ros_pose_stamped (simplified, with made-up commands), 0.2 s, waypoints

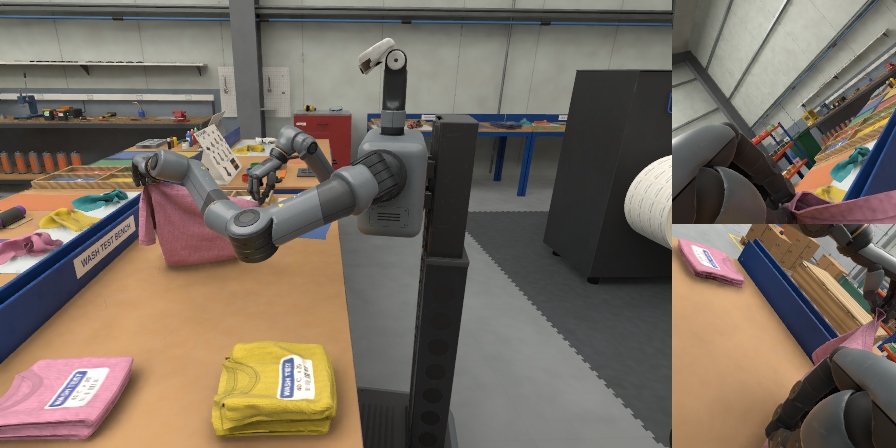R 453 -87 221, 8 7 -99, 73 68 10, 0, tips 19 47 121, 24 55 125, 6 49 121, -14 43 56. L 741 58 300, 50 -38 -78, -62 47 -63, 0, tips 16 -47 120, 24 -57 125, 6 -51 123, -13 -49 121. Base. Camera 29 1125 606, 14 -93 -35, -99 -15 1
right_pose: {position: {x: 0.4532, y: -0.0866, z: 0.2207}, orientation: {x: 0.399, y: 0.915, z: 0.047, w: 0.021}}
right_gripper: {position: 0.0000}
right_thumb: {thumb_x: 0.0188, thumb_y: 0.0475, thumb_z: 0.1207}
right_index: {index_x: 0.0242, index_y: 0.0552, index_z: 0.1251}
right_middle: {middle_x: 0.0056, middle_y: 0.0494, middle_z: 0.1214}
right_ring: {ring_x: -0.0135, ring_y: 0.0426, ring_z: 0.0565}
left_pose: {position: {x: 0.7414, y: 0.0575, z: 0.3001}, orientation: {x: -0.418, y: 0.845, z: -0.299, w: 0.147}}
left_gripper: {position: 0.0000}
left_thumb: {thumb_x: 0.0159, thumb_y: -0.0467, thumb_z: 0.1205}
left_index: {index_x: 0.0244, index_y: -0.0573, index_z: 0.1253}
left_middle: {middle_x: 0.0056, middle_y: -0.0506, middle_z: 0.1225}
left_ring: {ring_x: -0.0128, ring_y: -0.0491, ring_z: 0.1209}
base: {forward: 0.0000, left: 0.0000, turn_left: 0.000}

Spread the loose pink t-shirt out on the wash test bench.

right_pose: {position: {x: 0.4433, y: -0.0683, z: 0.2029}, orientation: {x: 0.400, y: 0.915, z: 0.044, w: 0.022}}
right_thumb: {thumb_x: 0.0212, thumb_y: 0.0698, thumb_z: 0.1085}
right_index: {index_x: 0.0232, index_y: 0.0366, index_z: 0.1168}
right_middle: {middle_x: 0.0056, middle_y: 0.0414, middle_z: 0.1163}
right_ring: {ring_x: -0.0134, ring_y: 0.0426, ring_z: 0.0564}
left_pose: {position: {x: 0.7327, y: 0.0762, z: 0.2808}, orientation: {x: -0.409, y: 0.856, z: -0.285, w: 0.137}}
left_thumb: {thumb_x: 0.0209, thumb_y: -0.0695, thumb_z: 0.1083}
left_index: {index_x: 0.0224, index_y: -0.0360, index_z: 0.1160}
left_middle: {middle_x: 0.0056, middle_y: -0.0453, middle_z: 0.1197}
